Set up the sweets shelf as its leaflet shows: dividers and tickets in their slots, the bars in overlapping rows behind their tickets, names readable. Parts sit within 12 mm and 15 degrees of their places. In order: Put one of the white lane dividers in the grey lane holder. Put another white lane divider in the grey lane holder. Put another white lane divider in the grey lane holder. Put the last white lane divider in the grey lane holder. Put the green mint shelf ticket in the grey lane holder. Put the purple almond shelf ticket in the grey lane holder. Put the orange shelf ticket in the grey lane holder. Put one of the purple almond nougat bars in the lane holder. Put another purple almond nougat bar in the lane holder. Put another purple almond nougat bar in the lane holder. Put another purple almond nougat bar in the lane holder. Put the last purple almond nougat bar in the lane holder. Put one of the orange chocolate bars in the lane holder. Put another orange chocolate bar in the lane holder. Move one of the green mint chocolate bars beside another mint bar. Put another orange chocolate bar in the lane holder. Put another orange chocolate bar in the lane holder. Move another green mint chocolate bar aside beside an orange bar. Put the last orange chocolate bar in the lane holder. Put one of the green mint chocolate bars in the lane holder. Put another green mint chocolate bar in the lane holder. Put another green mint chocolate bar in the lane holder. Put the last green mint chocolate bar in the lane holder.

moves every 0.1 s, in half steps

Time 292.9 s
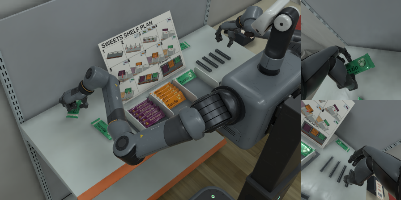C547 R599757598497600503434496575042t517517624i526576625m506576625r487540567e693716536 L430775504497600500600503507024t517481608i526426609m506456565r487458558e489736419

L610442524508522509500
L624460526509526511500
L628470525509526511500
L628474525509526511500e515514480
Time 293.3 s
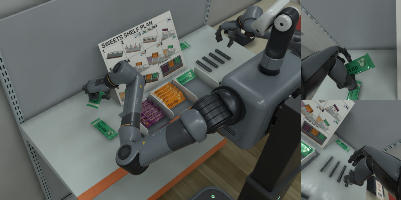C547 R599757598497600503434496575042t517517624i526576625m506576625r487540567e693716536 L452765508490599507599511492024t516481608i526426609m506455564r487458558e493739412

L629480532509526511500t502491498m500500499r500499499e512514496
L629490542509526511500e513520516
L625498553506524511500e513526538
L620502562506522511500e514528558
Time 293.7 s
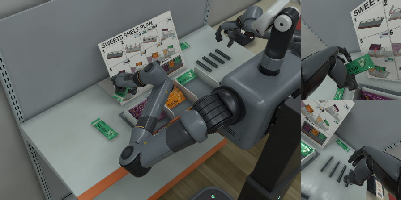C547 R599757598497600503434496575042t517517624i526576625m506576625r487540567e693716536 L483762517482597516594522473024t517481608i526426609m506455563r486457557e495743415

L615506569506520511500e517526571
L612510569506518511500e521524576
L611514567505518509500e526522579
L611518567503518510500e531520580
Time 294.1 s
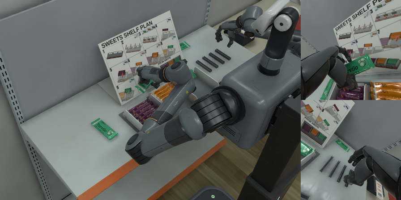C547 R599757598497600503434496575042t517517624i526576625m506576625r487540567e693716536 L505763530477595522588530463024t517481608i526426609m506455563r486457557e500748431

L608522572503516510500e540516584
L607522578505516509500e545512587
L609522577505516509500e548508585
L608522572503516510500e554504580
